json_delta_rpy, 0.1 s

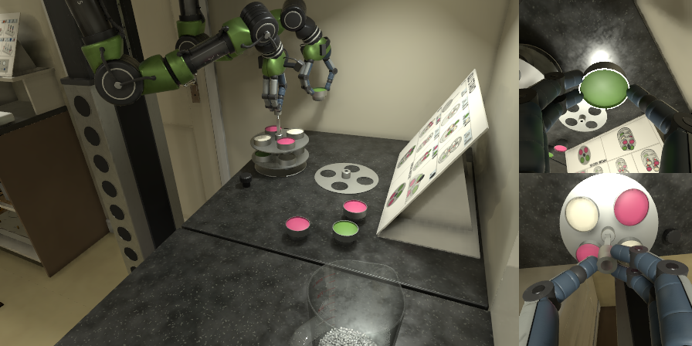R 389 106 1052, -1 4 -100, -4 -100 -4, 10, tips 0 -15 145, 12 14 146, -12 11 147. L 449 307 1049, 7 -6 -100, 69 73 1, 45, tips 0 31 145, 12 -31 146, -12 -31 146. Base. Camera 771 -762 1353, -41 78 -48, 90 43 -7

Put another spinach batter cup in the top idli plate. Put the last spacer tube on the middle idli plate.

{"right": {"grip": 0.00}, "left": {"grip": 0.24}}
